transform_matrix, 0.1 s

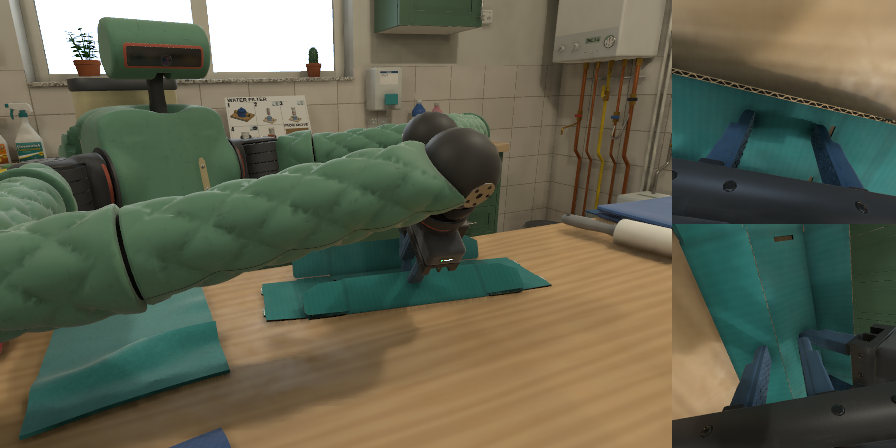R 706 77 49, -52 33 -79, -67 42 62, 29. L 677 159 15, 0 0 -100, 52 85 0, 60. Base. Camera 1061 -416 295, -69 66 -29, 70 72 -3
right matrix: -0.532 -0.668 -0.521 0.706 -0.847 0.416 0.331 0.077 -0.004 0.617 -0.787 0.049; gripper: 0.029
left matrix: -0.851 0.525 -0.003 0.677 0.525 0.851 0.000 0.159 0.003 -0.001 -1.000 0.015; gripper: 0.060
base: 0.000 0.000 0.000

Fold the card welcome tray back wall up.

right matrix: -0.530 -0.659 -0.533 0.704 -0.848 0.415 0.330 0.078 0.004 0.627 -0.779 0.045
left matrix: -0.854 0.520 0.000 0.680 0.520 0.854 -0.006 0.158 -0.003 -0.005 -1.000 0.000
